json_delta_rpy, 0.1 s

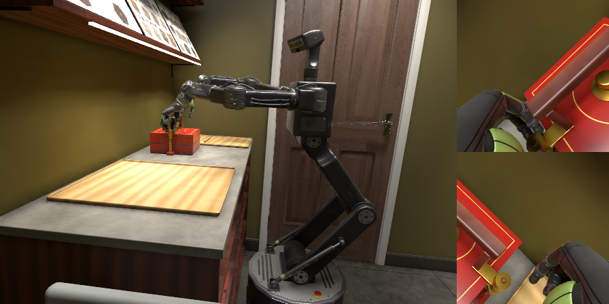R 667 -216 1032, 0 0 -100, 98 19 0, 22, tips 15 21 124, 16 73 125, 6 43 74, -10 40 66, -21 39 59. L 673 59 988, 0 1 -100, -99 13 0, 17, tips 17 -32 124, 24 -63 125, 7 -64 125, -10 -43 56, -22 -42 51. Base. Camera 289 1425 1196, 7 -97 -22, -100 -8 4

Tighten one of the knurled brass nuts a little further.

{"left": {"position": {"x": 0.7, "y": -1.2, "z": 0.0}, "rotation": {"roll": -0.4, "pitch": 0.5, "yaw": -1.4}, "grip": 0.02}}
